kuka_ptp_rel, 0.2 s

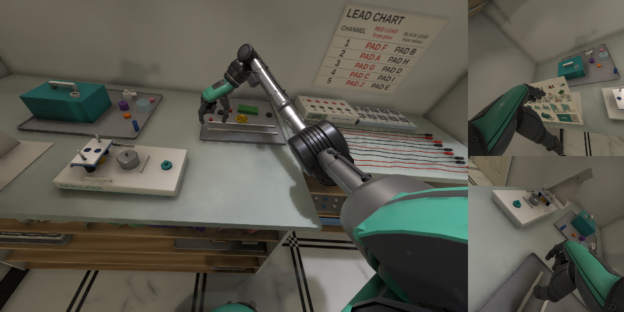R joints 76 31 -27 53 76 -97 -68, 643 -277 880, 0 0 -100, 25 97 0, 39, tips 15 10 124, 15 84 125, 6 44 74, -10 40 66, -21 39 59. L joints 124 50 -69 80 78 -97 28, 590 287 1179, -1 0 -100, -100 -1 1, 96, tips 15 12 123, 21 -106 124, 4 -106 125, -13 -107 122, -28 -104 102. Torso joints 172. Base. Head -31 33. Camera 171 -45 1218, 58 -43 -69, -50 -86 11

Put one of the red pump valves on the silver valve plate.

R: PTP_REL {A1 0.70, A2 -0.49, A3 -0.25, A4 -1.93, A5 -0.21, A6 0.16, A7 -1.00}
R: GRIP(39.7)
L: PTP_REL {A1 -0.08, A2 -0.72, A3 -0.25, A4 -0.81, A5 -0.24, A6 0.17, A7 -0.14}
SET_base({forward 6.4, left -3.9, turn_left 0.00})
